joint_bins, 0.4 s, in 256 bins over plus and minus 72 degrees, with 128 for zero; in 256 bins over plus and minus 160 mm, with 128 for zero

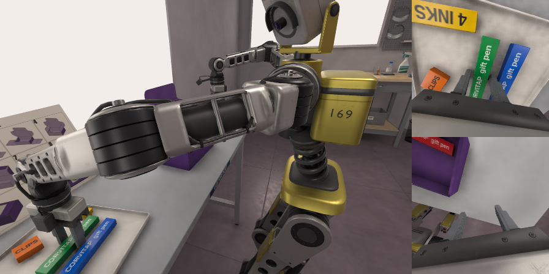R joints 118 58 -119 112 102 -81 14, 406 -262 162, 0 0 -100, 59 -81 0, 64. L joints 91 62 -115 68 100 -68 -71, 473 478 20, 0 0 -100, -97 -26 0, 41. Torso joints 445. Base. Camera 10 643 438, 42 -82 -40, -90 -44 -3

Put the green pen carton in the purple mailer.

128 128 128 128 128 128 128 149 128 128 128 128 128 128 128 47 128 128 128 128
